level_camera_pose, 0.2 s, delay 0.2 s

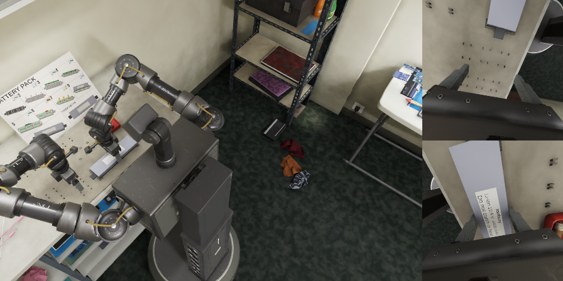R -461 1279 750, 0 100 0, -78 0 63, 65. L -593 1217 587, 0 100 0, 77 0 -63, 100. Base. Camera 2172, 0 84 54, 100 0 0
R385820438500600500422500563065 L352804397500600500577500437100 B500500500

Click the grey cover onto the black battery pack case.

R385820437500600500422500563078
